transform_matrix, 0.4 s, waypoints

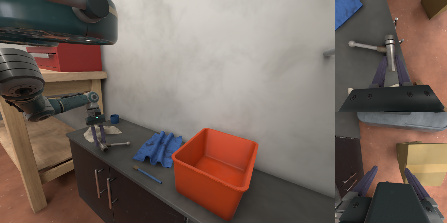R 294 22 187, 0 0 -100, 0 -100 0, 80. L -130 466 32, 33 -7 -94, -21 -98 0, 24. Camera 508 107 433, -53 79 -31, 82 57 5
right matrix: 1.000 0.000 0.000 0.294 0.000 -1.000 -0.001 0.022 0.000 0.001 -1.000 0.187; gripper: 0.080
left matrix: 0.921 -0.213 0.326 -0.130 -0.200 -0.977 -0.074 0.466 0.334 0.003 -0.943 0.032; gripper: 0.024

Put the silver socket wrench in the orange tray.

right matrix: 1.000 0.000 0.000 0.294 0.000 -1.000 0.000 0.024 0.000 0.000 -1.000 0.187
left matrix: 0.918 -0.215 0.333 -0.131 -0.203 -0.977 -0.070 0.468 0.340 -0.003 -0.940 0.066; gripper: 0.000
